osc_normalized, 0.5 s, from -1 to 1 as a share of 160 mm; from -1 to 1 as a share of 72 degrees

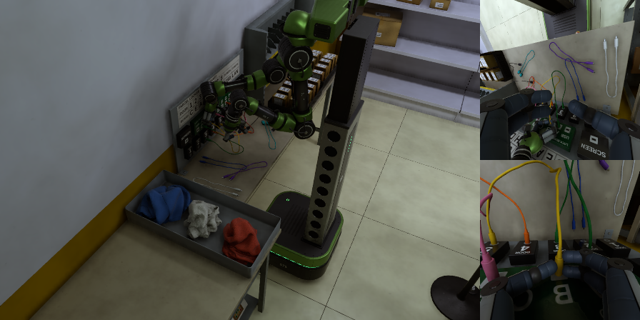R 548 169 188, 8 16 -98, -13 98 15, 6, tips 0 -12 127, 12 12 131, -12 10 131. L 299 322 314, 11 -46 -88, 24 87 -43, 22, tips 0 20 129, 12 -19 131, -12 -19 130. Base. Camera -432 1627 1490, 35 -66 -67, -88 -48 1

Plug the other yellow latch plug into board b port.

[0.000, 0.000, 0.000, 0.000, 0.000, 0.000, 0.63, 0.000, -0.046, 0.018, 0.000, 0.041, 0.001, 0.000, 0.046, 0.000, 0.000, 0.000, 0.000, 0.000, 0.000, 0.000, 0.66, 0.000, 0.000, 0.000, 0.000, 0.000, 0.000, 0.000, 0.000, 0.000, 0.000, 0.000, 0.000]
